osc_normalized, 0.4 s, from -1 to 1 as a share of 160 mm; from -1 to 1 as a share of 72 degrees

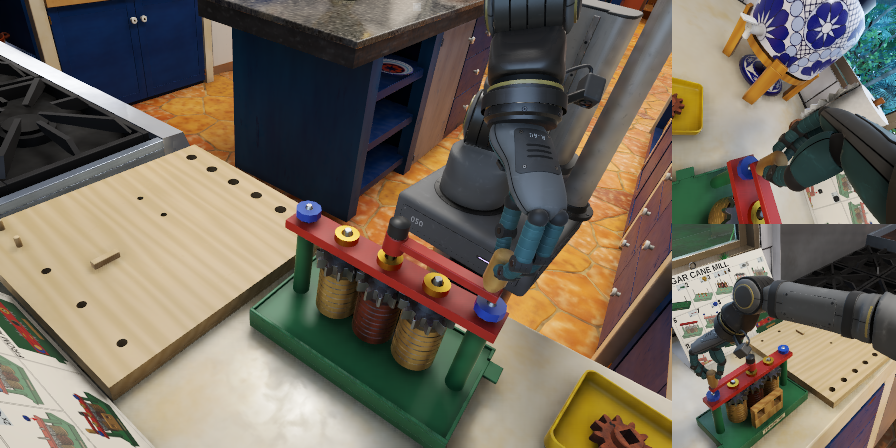R 497 201 218, 0 0 -100, 74 68 0, 16, tips 13 24 105, 17 52 105, 3 52 105. Base. Camera 846 267 471, -63 -48 -61, -67 74 11

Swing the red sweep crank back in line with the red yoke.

[-0.025, -0.009, 0.004, -0.002, -0.002, 0.039, 0.98, 0.000, 0.000, 0.000, 0.000, 0.000, 0.000, 0.000, 0.000, 0.000, 0.000, 0.000, 0.000]
